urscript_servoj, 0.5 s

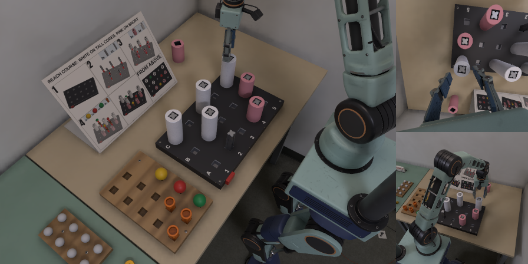R joints 24 30 5 99 -4 51 -38, 502 -176 197, 0 -1 -100, -37 93 -1, 62. Torso joints 400. Camera 84 574 929, 33 -46 -82, -80 -59 0
servoj([0.4194, 0.5240, 0.0913, 1.7259, -0.0759, 0.8944, -0.6717])
rq_move(140)
set_torso([0.400])

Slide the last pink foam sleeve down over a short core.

servoj([0.3813, 0.6428, 0.0802, 1.4061, -0.0235, 1.0187, -0.5429])
rq_move(121)
